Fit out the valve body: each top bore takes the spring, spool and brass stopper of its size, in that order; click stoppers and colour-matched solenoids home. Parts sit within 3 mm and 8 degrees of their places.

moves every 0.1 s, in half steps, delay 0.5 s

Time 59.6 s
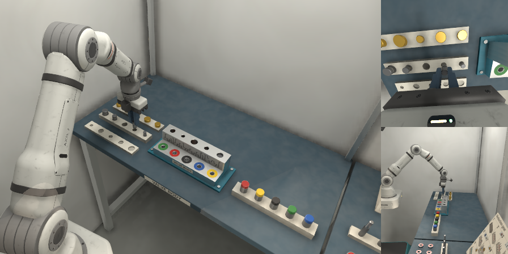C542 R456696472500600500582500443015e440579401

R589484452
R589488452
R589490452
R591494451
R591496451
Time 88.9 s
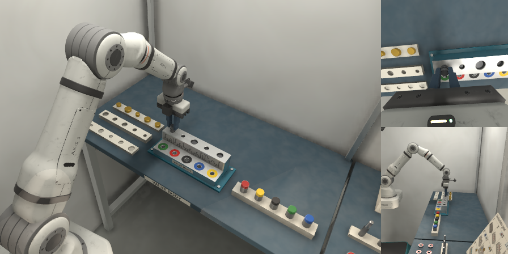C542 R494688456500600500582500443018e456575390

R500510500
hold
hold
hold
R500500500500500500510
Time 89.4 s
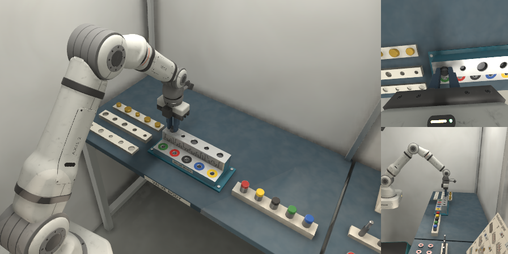C542 R494691456500600500582500443018e457576391

hold
hold
hold
hold
hold
R500486500
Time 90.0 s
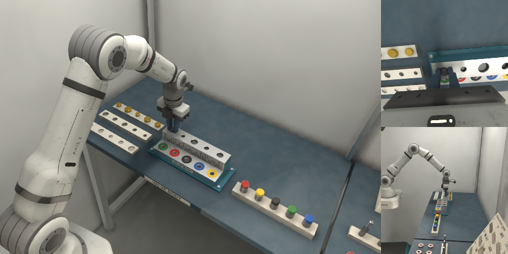C542 R494692456500600500582500443018e457577392

R497472503
R482466519
R465470538500500500512
R448482561
R437494574
R432510580
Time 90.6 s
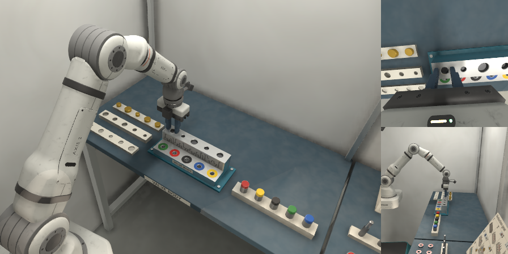C542 R494691456500600500582500443028e457576391

R434522579
R437536574
R441548567
R455560551
R472562534
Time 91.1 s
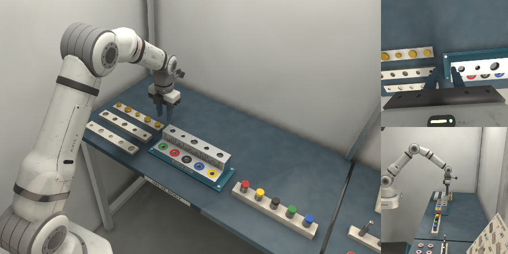C542 R483685468500600500582500443037e451578396

R486550518
R493536506
R498518501
R500506500
hold
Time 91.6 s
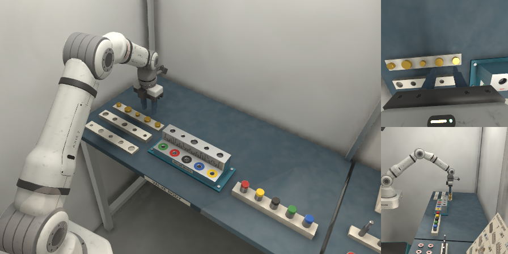C542 R468696487500600499582500443040e446590409

hold
R500510500
R500522500
R500524500
R500518500
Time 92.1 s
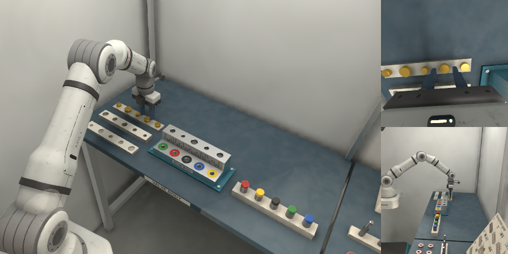C542 R466704489500600500582500443040e445595413

hold
R499502498
R499500498500500500460
hold
hold
hold
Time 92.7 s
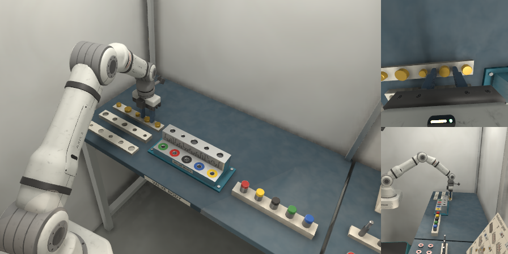C542 R466708489500600500582500443040e446597415

hold
hold
hold
hold
R500480500
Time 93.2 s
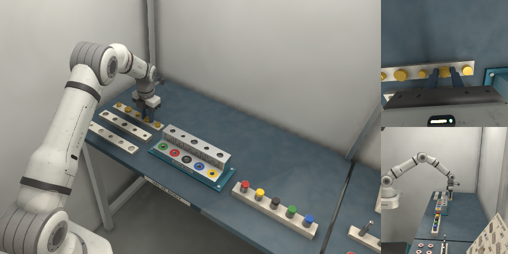C542 R466709489500600500582500443028e446597415

R502460499
R512438491
R525430477
R545432459
R561442443500500500500
R574454435
R577462432
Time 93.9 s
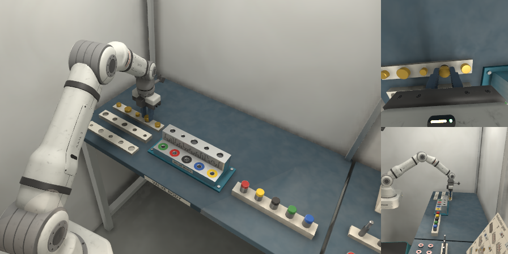C542 R466705489500600500582500443027e446596413

R579472430
R581478429
R583482429
R583486429
R580490427
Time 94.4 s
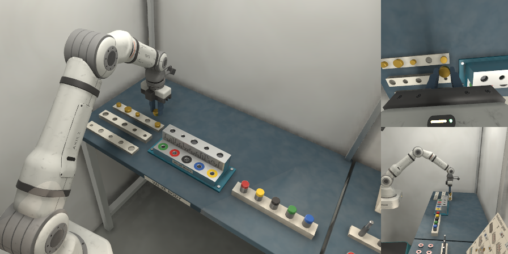C542 R479689478500600500582501443027e450583402

R580492427
R583496429
R583498429
R583504429
R581506429
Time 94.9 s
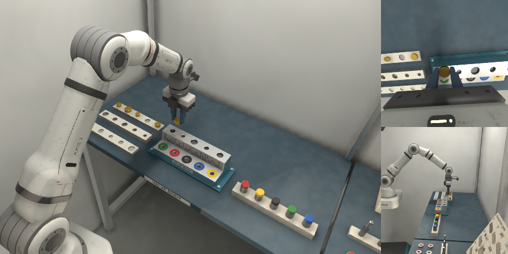C542 R500683459499600500582501443027e459577390

R572512436
R561514447
R540518465
R524518479
R510512491
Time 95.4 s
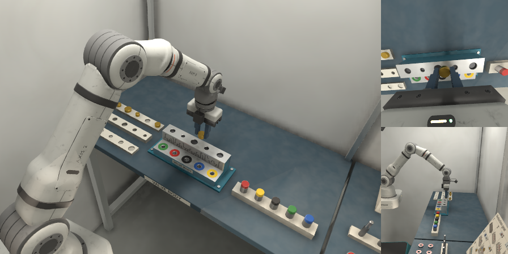C542 R522683440499600500582501443027e468575381

R503504497
hold
hold
R500500500
R499504498
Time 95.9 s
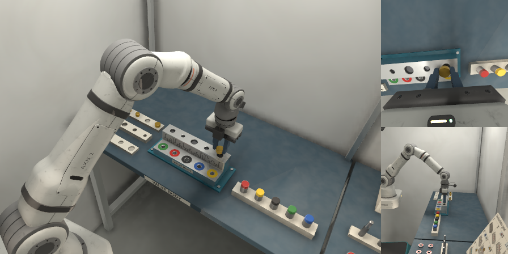C542 R536687428499600500582501443027e476578377

R499508498
R499510498
R500510500
R500508500
R500506500
hold
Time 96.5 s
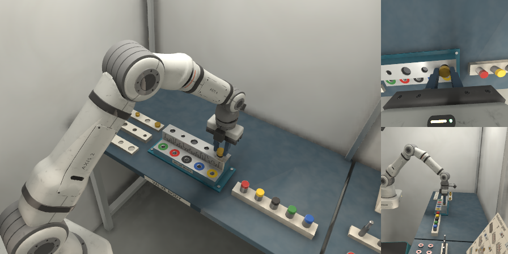C542 R536689427499600500582501443027e477578377

hold
hold
R500514500
R500526500
R499526498
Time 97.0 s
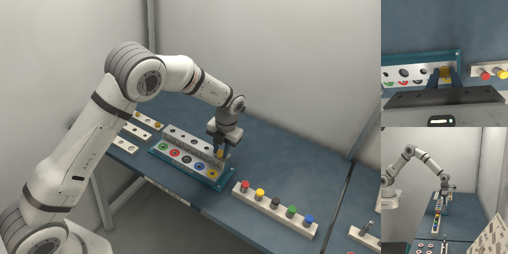C542 R536691427499600500582501443027e477579378

R499524498
R499510498
R499496498
R499494498
hold
hold
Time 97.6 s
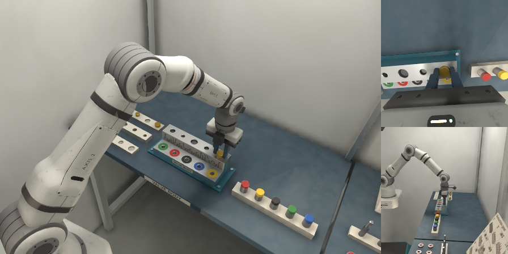C542 R536691427500600501582500443027e478579378

R499496498
R499498498500500500510
R499500498500500500509
hold
hold
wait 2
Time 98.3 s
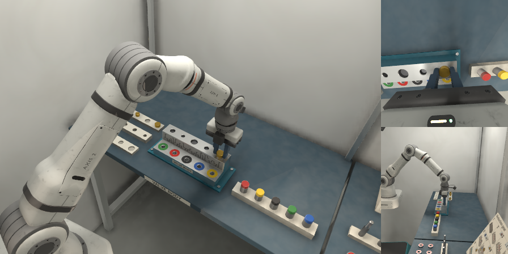C542 R536691427500600500582500443027e478579378

R500480500
R495462503
R471460522
R446472545
R425484563
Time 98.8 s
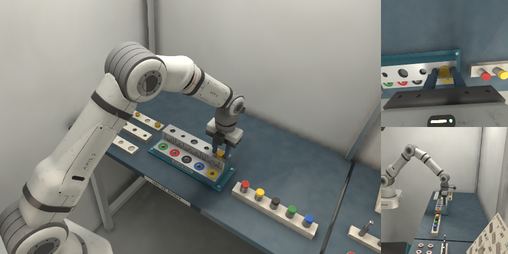C542 R536691427500600500582500443036e478579378

R416490567
R412494568
R411496571
R413498570
R413500570
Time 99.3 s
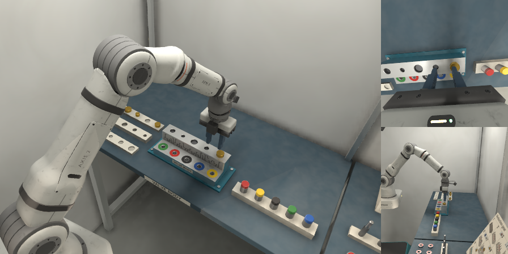C542 R529684433500600500582500443036e473576378

R413502570
R413504570
R413504570
R413504570
R413506570
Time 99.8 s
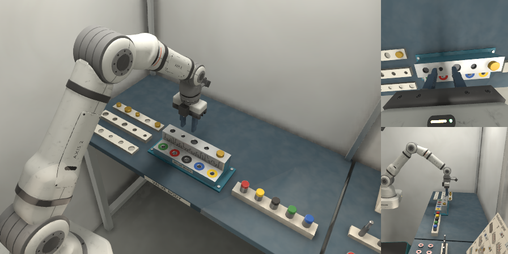C542 R506683452500600500582500443036e462575386

R413508570
R413512570
R413512570
R414514568
R414516568
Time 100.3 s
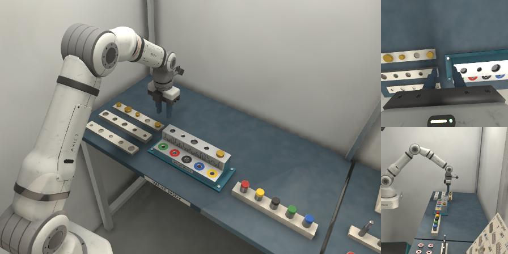C542 R482684471500600500582500443036e452578396

R414520568
R415524570
R416532567
R422538564
R434544555
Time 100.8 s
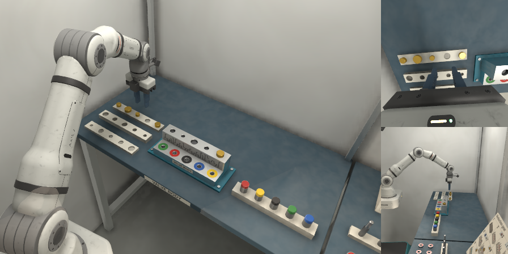C542 R460687490500600500582500443036e442586407

R447546543
R467542525
R485532512
R497518503
hold
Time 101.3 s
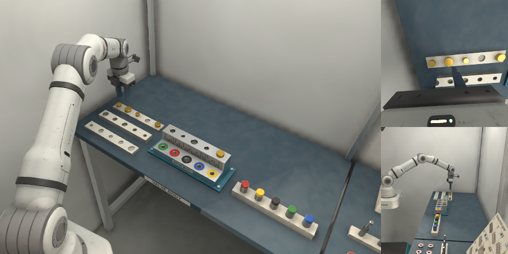C542 R438695508500600500582499443036e432602420

hold
hold
hold
R500512500
R500522500
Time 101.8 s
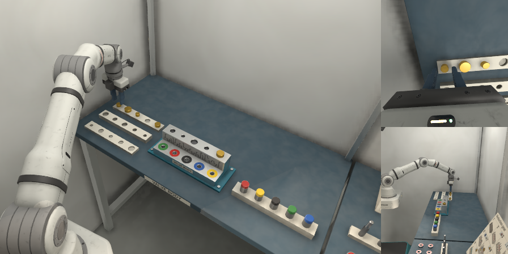C542 R432704512500600500582500443036e428612425

R500524500
R500516500
R500508500
hold
hold
R499500498500500500464
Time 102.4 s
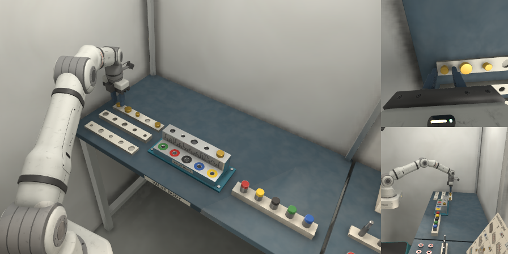C542 R432707513500600500582500443036e428614426

hold
hold
hold
hold
hold
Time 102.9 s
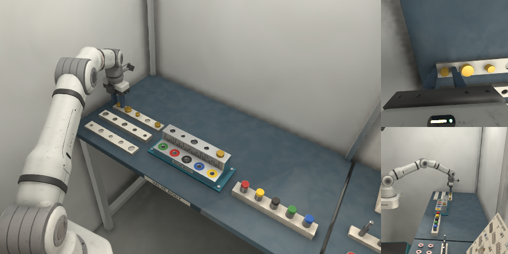C542 R432709513500600500582500443036e428615426

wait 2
R500480500
R503460497
R515442488
R532436473
R554440455
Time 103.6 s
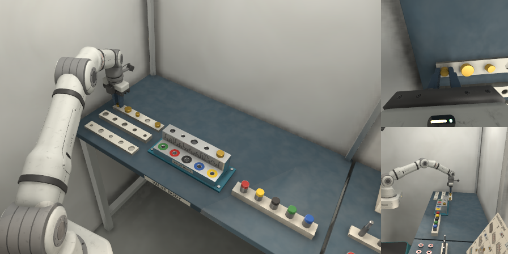C542 R432709512500600500582500443021e428615426

R571450440
R580462434
R582470433
R583478431
R583480431
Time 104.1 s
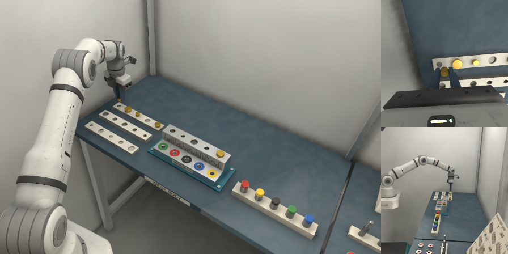C542 R437697509500600500582500443021e429607423

R585482430
R585486430
R585490428
R583490429
R583490431
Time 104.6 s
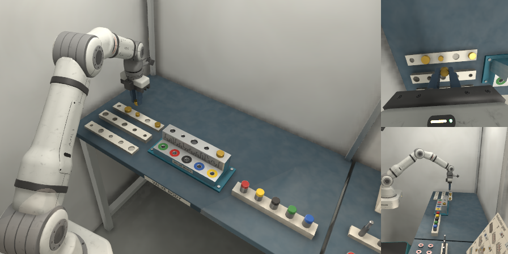C542 R458688491500600500582500443021e439589410

R585492430
R585496430
R585498430
R585500428
R585500428
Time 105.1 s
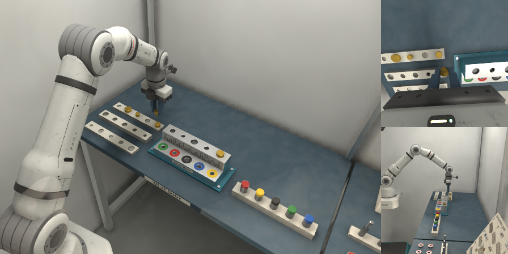C542 R480685472500600501582501443021e449580399

R585502430
R584504433
R575508437
R562510446
R544512462
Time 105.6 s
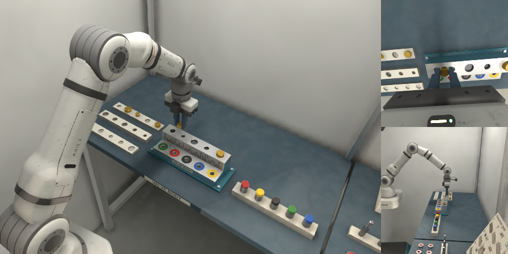C542 R503685453499600500582501443021e459575389

R527512478
R512508491
hold
R499498498
hold
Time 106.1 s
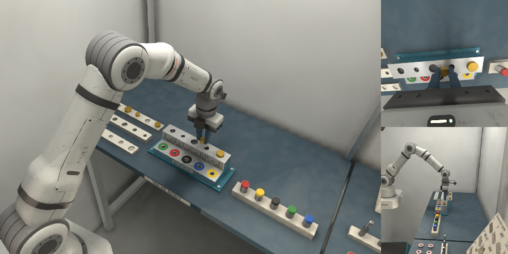C542 R522686437499600501582501443021e468575381

hold
R500500500
R502502499
R502504499
R502508499
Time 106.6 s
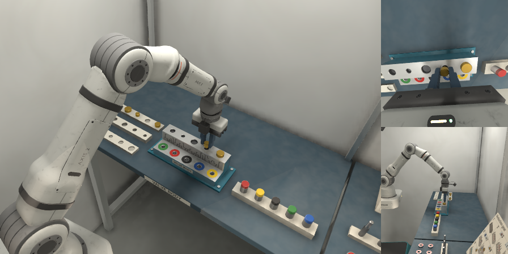C542 R524688435500600500582500443021e471576380

R500510500
R499510498
R499508498
R500506500
R500504500
hold
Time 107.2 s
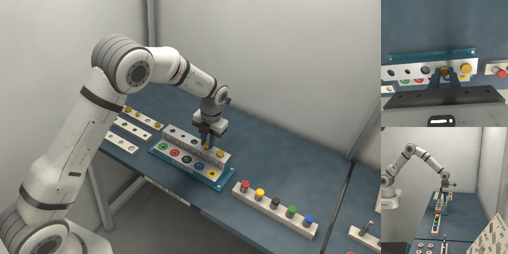C542 R525689435500600500582500443021e471577381

hold
hold
R500512500
R500524500
R500526500
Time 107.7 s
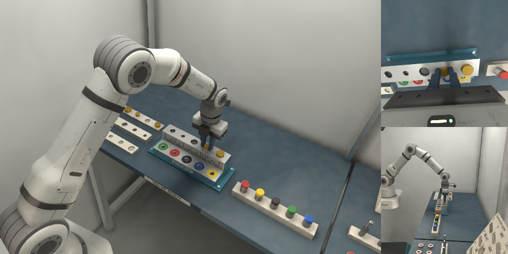C542 R525691435500600500582500443021e472577381

R500524500
R500510500
R500496500
R500494500
hold
hold
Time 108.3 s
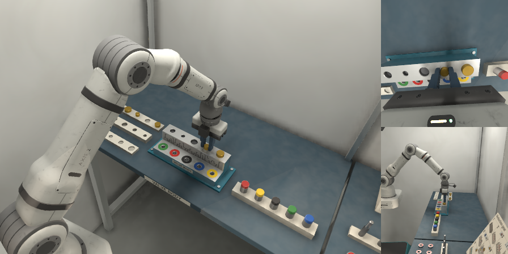C542 R525691435500600501582500443021e472578382

R500496500
R500500500500500500510
hold
hold
hold
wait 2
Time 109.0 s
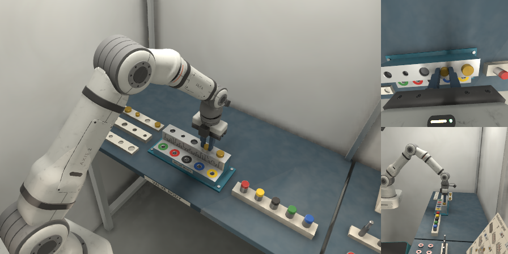C542 R525691435500600500582500443021e472577381

R499482498
R497464503
R475460521
R447470543500500500513
R427482560
R419490569
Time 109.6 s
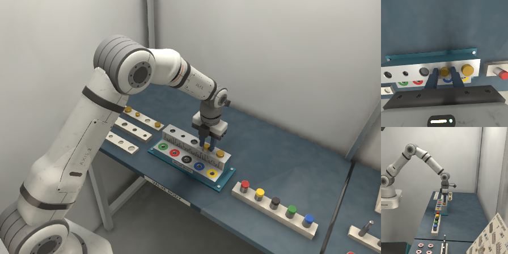C542 R525691435500600500582500443031e472577381

R417496571
R417498571
R417500569
R415502570
R415504572
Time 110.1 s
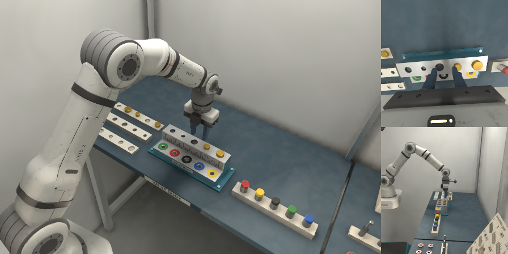C542 R515684443500600500582500443042e465574383

R417508571
R417510569
R417510569
R417514569
R419516569
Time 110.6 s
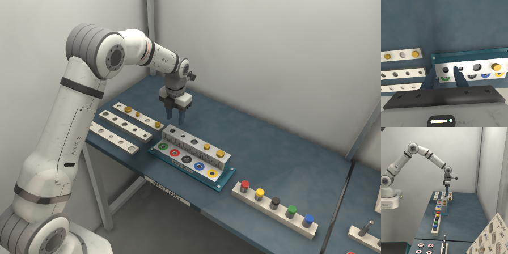C542 R493683462500600500582500443044e455576392

R419520569
R419526569
R420534566
R425540563
R438546554
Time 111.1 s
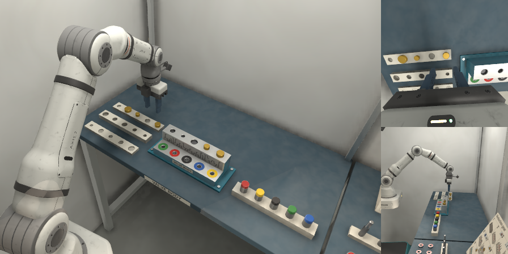C542 R471686481500600500582500443044e446583403

R452550539
R473544524
R487534512
R497518503
hold
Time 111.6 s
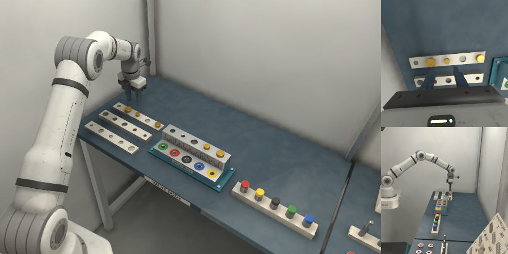C542 R450694499500600500582499443044e437596415

hold
hold
hold
hold
R500510500
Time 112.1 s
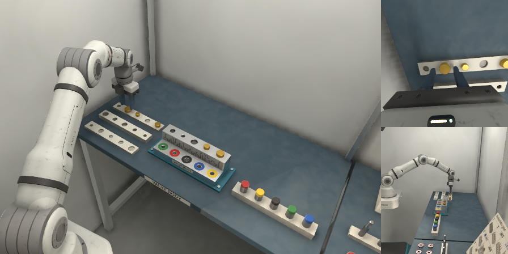C542 R443704505500600500582500443044e434605421

R500522500
R500524500
R500516500
hold
R500502500
R500500500500500500460
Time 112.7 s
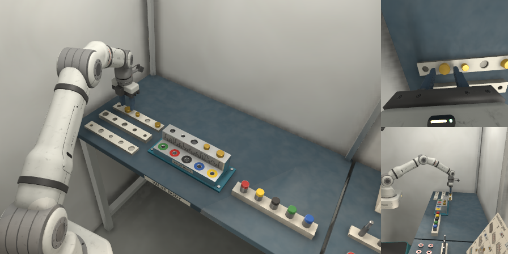C542 R443706505500600500582500443044e434605421

R500500500500500500460
R500500500500500500460
R500500500500500500467
hold
hold
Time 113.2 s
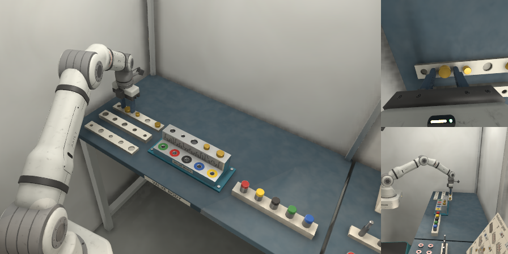C542 R443709505500600500582500443044e434607422

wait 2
R499482498
R501460498
R513440488
R529432476
R549436456
R563446442
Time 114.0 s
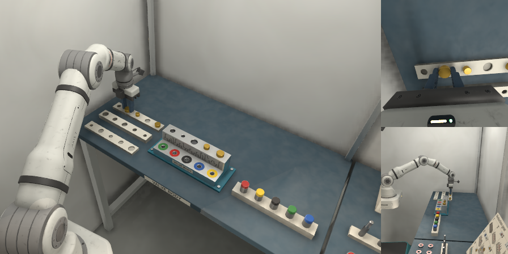C542 R443708505500600500582500443030e434607422

R574458435
R577468432
R579476430
R579478430
R581482429
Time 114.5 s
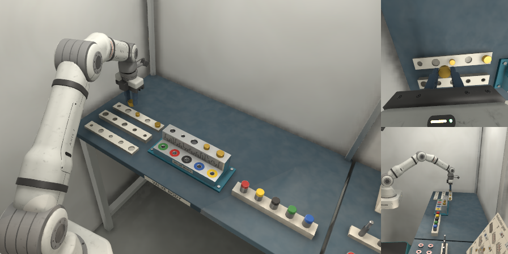C542 R451693498500600500582500443030e436596416

R581486429
R581490429
R581492429
R581496429
R581498429
